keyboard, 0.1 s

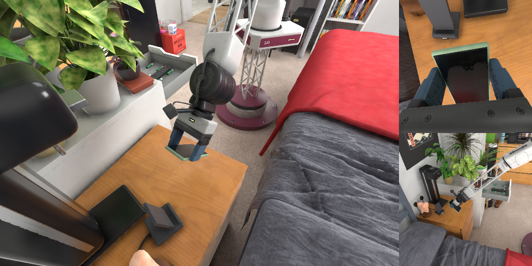R -51 394 302, -43 75 -51, -77 0 64, 70. Camera 527, -2 74 68, 100 2 0

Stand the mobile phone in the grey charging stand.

> a2 r1 s7 k2 e1 j2 x10
